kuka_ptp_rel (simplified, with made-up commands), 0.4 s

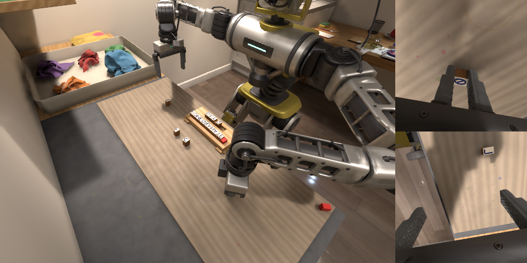R joints 104 80 -89 139 -77 98 -31, 280 -277 132, 0 0 -100, 100 1 0, 110. L joints 77 55 -81 110 83 -91 3, 418 234 35, 0 0 -100, 77 63 0, 19. Torso joints 324. Base. Camera 640 348 513, -43 -53 -73, -78 62 2

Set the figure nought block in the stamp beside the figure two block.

L: PTP_REL {A1 3.15, A2 0.05, A3 2.36, A4 0.82, A5 3.43, A6 -4.09, A7 0.42}
L: GRIP(0.1)
